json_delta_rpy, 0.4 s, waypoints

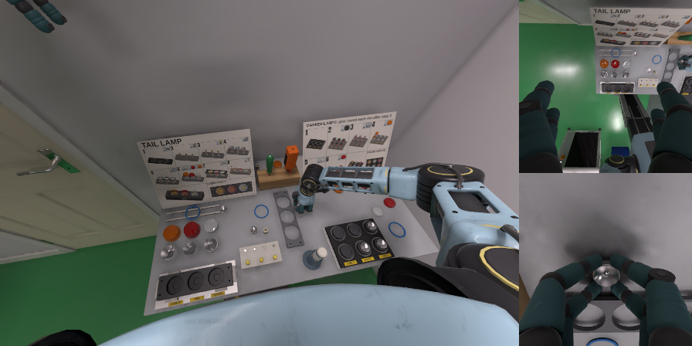R 418 -251 14, 0 0 -100, -100 1 0, 7, tips 19 -11 130, 19 13 131, -19 14 131, -19 -12 131. L 489 285 646, 0 0 -100, 0 -100 0, 112, tips 19 66 131, 19 -66 131, -19 -66 131, -19 66 131. Base. Head -10 54. Camera 125 -13 713, 58 -11 -81, -18 -98 0

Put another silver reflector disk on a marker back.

{"right": {"position": {"x": -3.4, "y": -3.6, "z": 18.8}, "rotation": {"roll": 0.0, "pitch": 0.2, "yaw": 0.1}, "grip": 0.00, "thumb": {"thumb_x": -0.1, "thumb_y": 2.4, "thumb_z": -1.0}, "index": {"index_x": 0.0, "index_y": -4.0, "index_z": -1.3}, "middle": {"middle_x": 0.0, "middle_y": -4.3, "middle_z": -1.4}, "ring": {"ring_x": 0.0, "ring_y": 4.2, "ring_z": -1.3}}, "left": {"position": {"x": 0.5, "y": -0.3, "z": 0.0}}, "base": {"forward": 0.1, "left": 0.0, "turn_left": 0.0}}
